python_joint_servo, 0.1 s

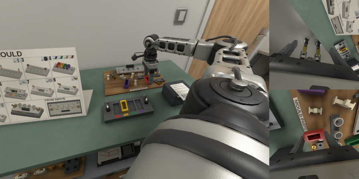R joints 90 94 -92 94 -90 88 -51, 339 -539 54, 0 0 -100, 78 -62 0, 67. L joints 129 15 -102 76 -53 99 -120, 435 41 305, 0 0 -100, 0 -100 0, 110. Torso joints 380. Base. Head -53 40. Camera 91 -68 403, 46 -62 -64, -80 -60 0
right.servo_j([1.563, 1.634, -1.599, 1.640, -1.575, 1.537, -0.895])
right.gripper.move(0.067)
left.servo_j([2.258, 0.254, -1.773, 1.318, -0.925, 1.725, -2.093])
left.gripper.move(0.110)
torso.move(0.380)
base.move(0.000, 0.000, 0.000)
head.move(-0.932, 0.694)

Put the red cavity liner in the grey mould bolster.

right.servo_j([1.596, 1.629, -1.534, 1.689, -1.566, 1.635, -0.841])
right.gripper.move(0.055)
